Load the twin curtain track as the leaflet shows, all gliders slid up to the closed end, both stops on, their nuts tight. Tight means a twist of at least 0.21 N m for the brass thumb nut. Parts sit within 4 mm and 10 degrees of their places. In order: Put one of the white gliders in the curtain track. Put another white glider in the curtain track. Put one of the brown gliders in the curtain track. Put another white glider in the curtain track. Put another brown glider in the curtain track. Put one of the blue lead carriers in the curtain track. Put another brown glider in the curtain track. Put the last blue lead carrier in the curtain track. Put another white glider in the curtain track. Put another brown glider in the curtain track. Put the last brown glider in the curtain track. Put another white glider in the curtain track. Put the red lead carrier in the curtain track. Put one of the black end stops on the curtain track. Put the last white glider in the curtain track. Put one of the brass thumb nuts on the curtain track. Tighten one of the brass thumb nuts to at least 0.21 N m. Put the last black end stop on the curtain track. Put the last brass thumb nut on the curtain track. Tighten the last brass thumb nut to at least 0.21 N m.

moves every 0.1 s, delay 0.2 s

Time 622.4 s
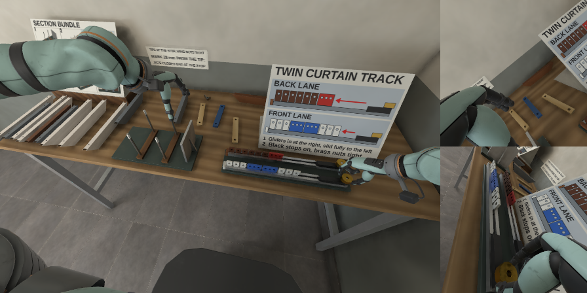C552 R598624314500600498437501577014t513521605i513559606m505536560e633554233 L473574344524597502471509405081t513510603i518413605m504411605e386532292 E512546

hold
Ri501489497m500500497
hold
hold
Rm500500497
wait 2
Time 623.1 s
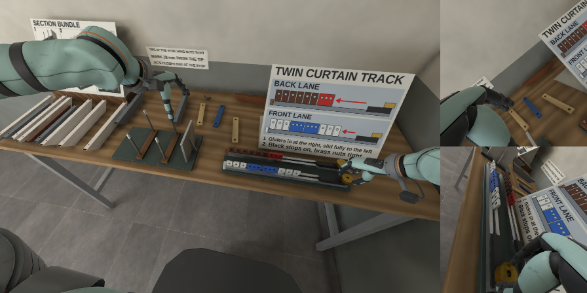C552 R598624314500600498437501577014t513521605i513559605m505536556e633554233 L473574344524597502471509405081t513510603i518413605m504411605e386532292 E512546

hold
Rm500501499
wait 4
Rt500505499i500495499m500500501
Rt500496500i500504500m500500502
Rt499495500i502505500
Rt493497500i508503500m500500502
Rt487502500i513498500m500500502
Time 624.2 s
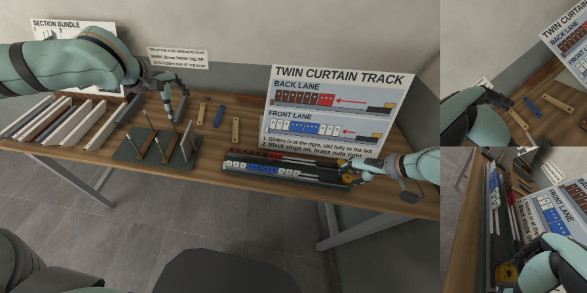C552 R598624314500600498437501577016t513520605i512560605m505537554e633554233 L473574344524597502471509405081t513510603i518413605m504411605e386532292 E512546

Rt484506500i514493500
Rt489508500i510492500m500500502
Rt498509499i503491499
Rt506512499i496490498
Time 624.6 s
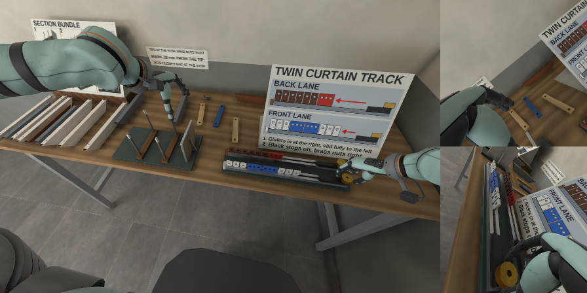C552 R598624314500600498437501577017t501519605i525560606m505537556e633554233 L473574344524597502471509405081t513510603i518413605m504411605e386532292 E512546

Rt509512499i493489497
Rt509507500i494492498m500500501
R499498499t509506500i494492498
Rt510506500i494493498
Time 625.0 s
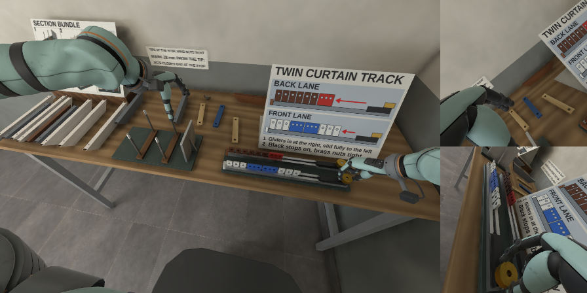C552 R598624314500600498437501577005t499527605i527553605m505537557e633554233 L473574344524597502471509405081t513510603i518413605m504411605e386532292 E512546

Rt511506499i493493498
Rt512507498i493493497
Rt512508497i492492497
Rt512509497i492491497
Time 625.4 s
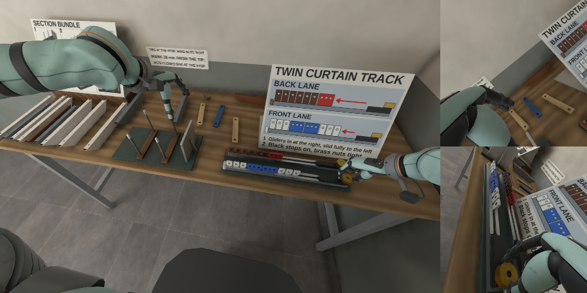C552 R598624314500600498437501577009t502524605i523555606m505537558e633554233 L473574344524597502471509405081t513510603i518413605m504411605e386532292 E512546

Rt511511497
Rt509512497
Rt505500500i498501500
Rt503496500i498504500
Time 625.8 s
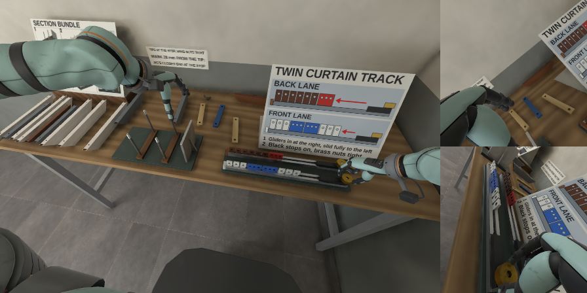C552 R598624314500600498436501577014t510521605i514558606m505537558e633554233 L473574344524597502471509405081t513510603i518413605m504411605e386532292 E512546

hold
Rt496497500i504502500
Rt488500500i511499500
Rt483505500i516495500
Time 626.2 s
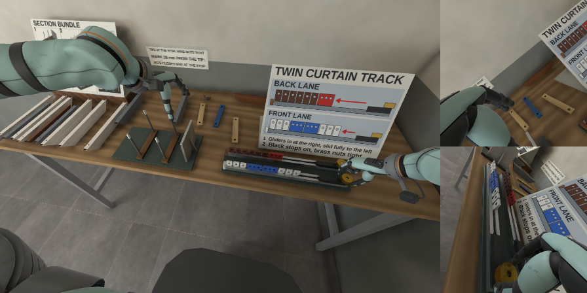C552 R598624314500600498437501577019t515518605i512562606m505537558e633554233 L473574344524597502471509405081t513510603i518413605m504411605e386532292 E512546

Rt485507499i514493500
Rt493509499i506492499
Rt502511499i498490498
Rt508512500i494488498
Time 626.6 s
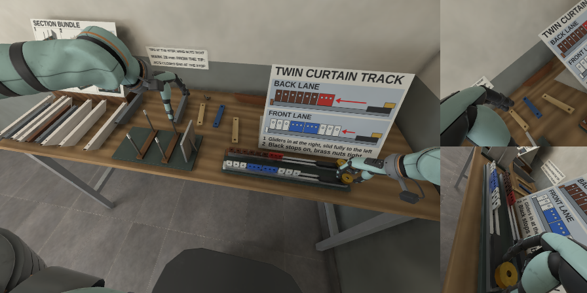C552 R598624314500600498437501577015t499520605i527559606m505537558e633554233 L473574344524597502471509405081t513510603i518413605m504411605e386532292 E512546

Rt510508500i494491498
hold
Rt510507499i494493497
Rt510507499i493493497
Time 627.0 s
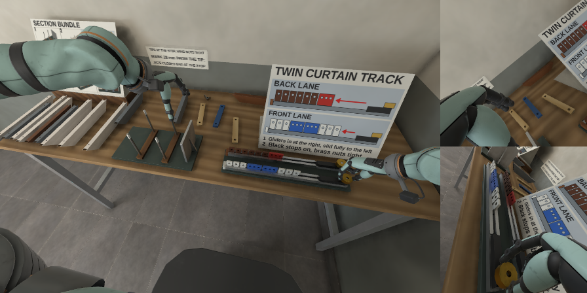C552 R598624314500600498437501577006t499527605i527553606m505537558e633554233 L473574344524597502471509405081t513510603i518413605m504411605e386532292 E512546

Rt511507498i492493497
Rt512508498i492492497
Rt513509497i493491497
Rt512510497i493490497
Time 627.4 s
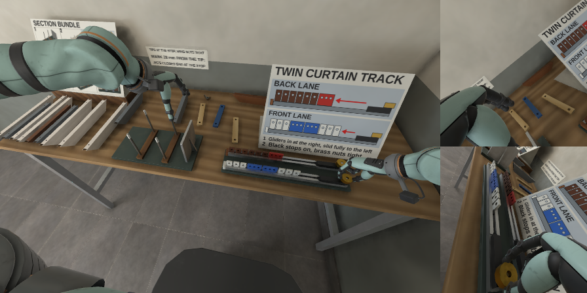C552 R598624314500600498437501577011t503524605i522556606m505537558e633554233 L473574344524597502471509405081t513510603i518413605m504411605e386532292 E512546

Rt511511497
Rt505500500i496500500
Rt503498500i499502500
Rt501496500i499504500
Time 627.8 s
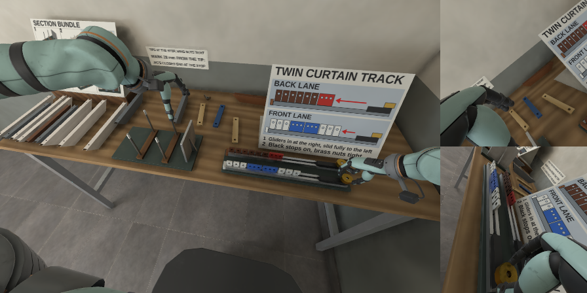C552 R598624314500600498437501577015t512521605i513559606m505537558e633554233 L473574344524597502471509405081t513510603i518413605m504411605e386532292 E512546

Rt499497500i502503500
Rt491499500i508501500
Rt485503500i514497500
Rt483507499i515493499
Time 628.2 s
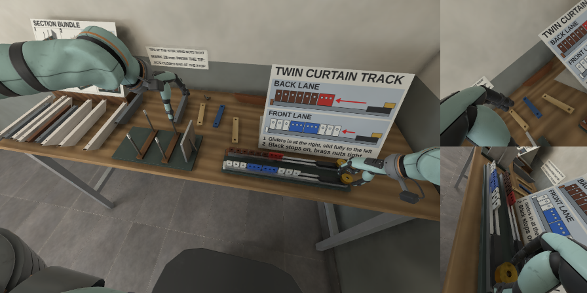C552 R598624314500600498437501577020t514518605i512563606m505537558e633554233 L473574344524597502471509405081t513510603i518413605m504411605e386532292 E512546

Rt490508499i510492499
Rt499510500i502491499
Rt506511500i495489499
Rt508512500i493489498
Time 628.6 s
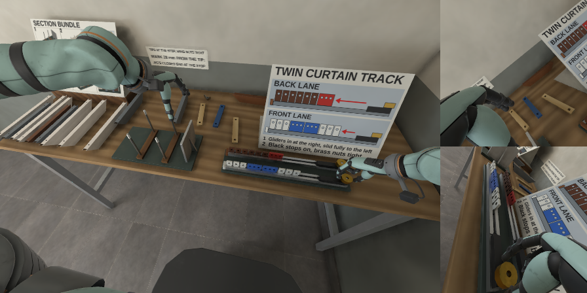C552 R598624314500600498437501577012t497522605i528557605m505537558e633554233 L473574344524597502471509405081t513510603i518413605m504411605e386532292 E512546

Rt509507500i494492498
Rt510507499
Rt511507499i494492497
Rt511507498i493493497
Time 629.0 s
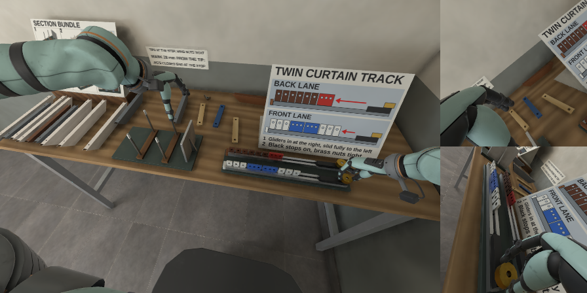C552 R598624314500600498437501577006t499526605i526554606m505537558e633554233 L473574344524597502471509405081t513510603i518413605m504411605e386532292 E512546

Rt512508498i492493497
Rt512509498i492492497
Rt512510497i493491497
Rt511511497i495489497
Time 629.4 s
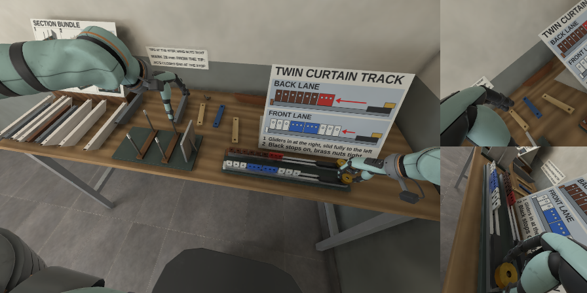C552 R598624314500600498437501577012t504523605i520557606m505537558e633554233 L473574344524597502471509405081t513510603i518413605m504411605e386532292 E512546

Rt509512497
Rt504499500i497501500
Rt502496500i498504500
Ri499504500
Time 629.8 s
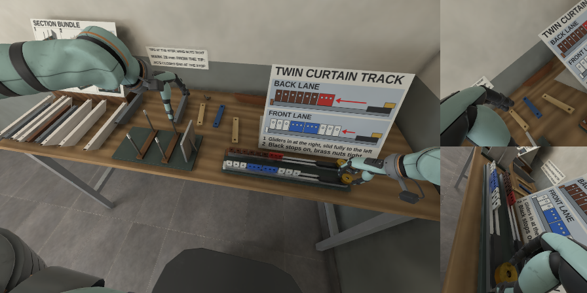C552 R598624314500600498437501577014t513521605i513559606m505537558e633554233 L473574344524597502471509405081t513510603i518413605m504411605e386532292 E512546

Rt494497500i505502500
Rt487501500i512498500
Rt483505500i516494500
R499499499t487508499i513492500
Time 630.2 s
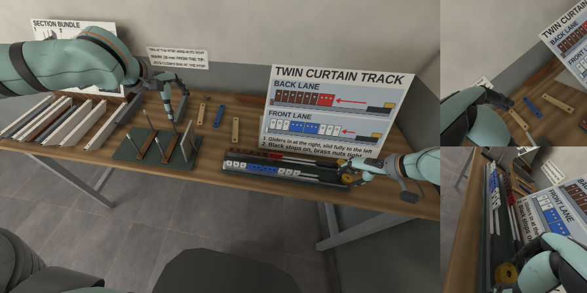C552 R598624314500600498437501577020t513517605i513563606m505537558e633554233 L473574344524597502471509405081t513510603i518413605m504411605e386532292 E512546

Rt495509499i505492499
Rt504511499i498490498
Rt508512499i493488497
Rt510508500i494491498
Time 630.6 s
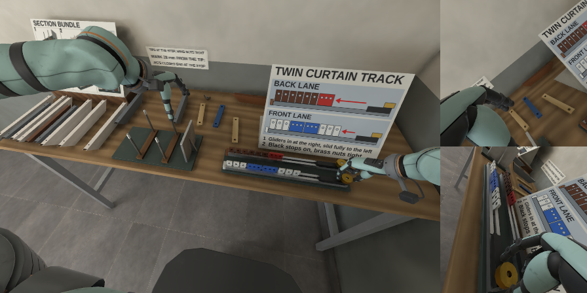C552 R598625314500600498437501577010t497524605i529556606m505537558e633554233 L473574344524597502471509405081t513510603i518413605m504411605e386532292 E512546

Ri494492498
Rt510507500i494493498
Rt511507499i493493497
Rt512507498i493493497
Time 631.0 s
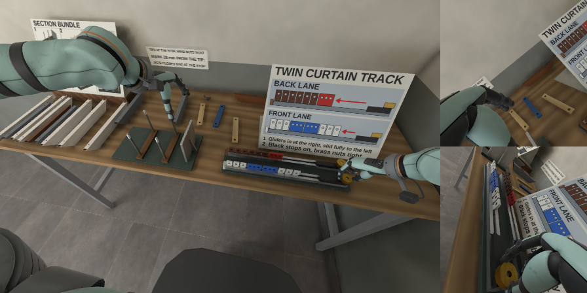C552 R598624314500600498437501577007t500526605i525554606m505537558e633554233 L473574344524597502471509405081t513510603i518413605m504411605e386532292 E512546

Rt513508498i493492497
Rt513509497i493491497
Rt511511497i493490497
Rt510512497
